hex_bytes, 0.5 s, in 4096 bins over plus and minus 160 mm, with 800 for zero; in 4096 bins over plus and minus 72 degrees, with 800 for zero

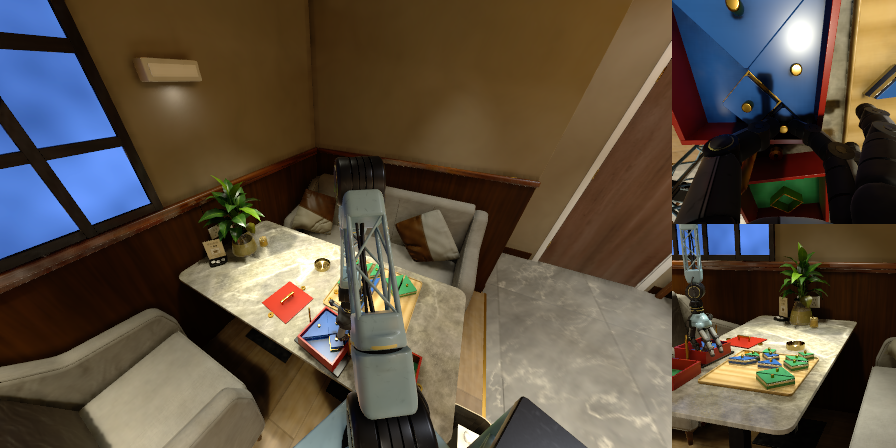R 54 945 567, 1 100 1, 65 -1 76, 9, tips 0 -17 175, 30 101 173, 0 15 178, -30 101 174. Base. Camera 1021, 0 55 84, 100 0 0

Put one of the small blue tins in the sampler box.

8078077448018007F9E078007C480C8008397E48008368038008337DF800800800
